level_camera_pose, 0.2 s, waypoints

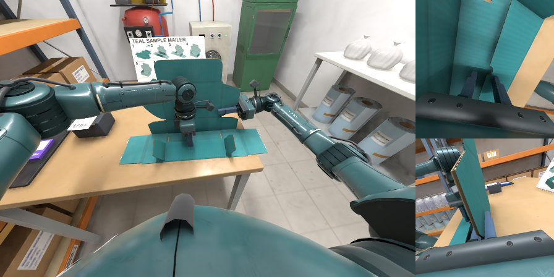R 51 323 467, -99 9 -14, -14 0 99, 3. L -71 400 378, 0 100 0, 15 0 -99, 34. Base. Camera 434, 0 72 69, 100 0 0
R513581367401509486486500599003 L482600345500600500515500401034 B500500500

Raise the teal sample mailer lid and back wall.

R513582367402509485485501599000 L482602344500600500515500401034
